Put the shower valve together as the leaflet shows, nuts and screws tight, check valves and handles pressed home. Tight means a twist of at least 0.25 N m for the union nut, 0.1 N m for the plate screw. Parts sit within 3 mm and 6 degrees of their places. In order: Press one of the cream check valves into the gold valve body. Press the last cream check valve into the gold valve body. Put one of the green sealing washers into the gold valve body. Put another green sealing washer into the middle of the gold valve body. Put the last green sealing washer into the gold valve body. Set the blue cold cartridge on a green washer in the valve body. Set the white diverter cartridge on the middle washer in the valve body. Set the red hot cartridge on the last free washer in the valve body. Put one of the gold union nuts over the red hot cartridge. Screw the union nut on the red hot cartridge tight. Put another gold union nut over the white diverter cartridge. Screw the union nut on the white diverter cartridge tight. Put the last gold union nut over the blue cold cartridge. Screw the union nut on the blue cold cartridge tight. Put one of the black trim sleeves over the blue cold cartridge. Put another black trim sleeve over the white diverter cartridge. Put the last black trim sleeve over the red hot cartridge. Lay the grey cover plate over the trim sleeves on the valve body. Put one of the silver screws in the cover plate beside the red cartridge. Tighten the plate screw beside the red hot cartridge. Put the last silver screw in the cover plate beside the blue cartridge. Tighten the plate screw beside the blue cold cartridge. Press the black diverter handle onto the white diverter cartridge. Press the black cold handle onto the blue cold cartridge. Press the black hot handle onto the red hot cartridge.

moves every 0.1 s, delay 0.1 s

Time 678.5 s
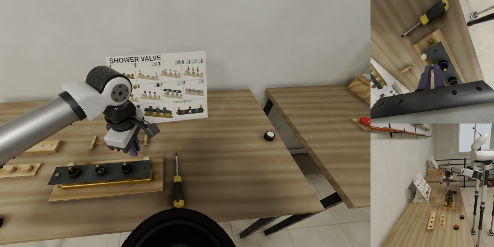C547 R463604319499600500478500402009e412552244 E494547

R509513491
R504514496
R502512499
R500509500
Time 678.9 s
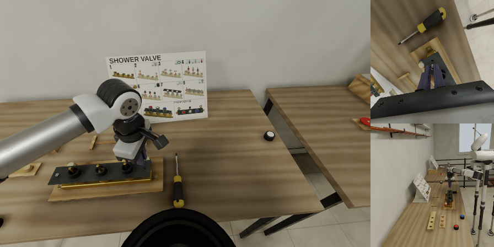C547 R468608314499600500478500402009e412553243 E494547

R499506500
hold
hold
hold
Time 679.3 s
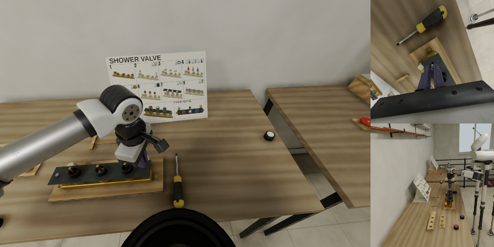C547 R468611314499600500478500402009e411554243 E494547

R500501500
R500502500
R500504500
R500504500
R500504500
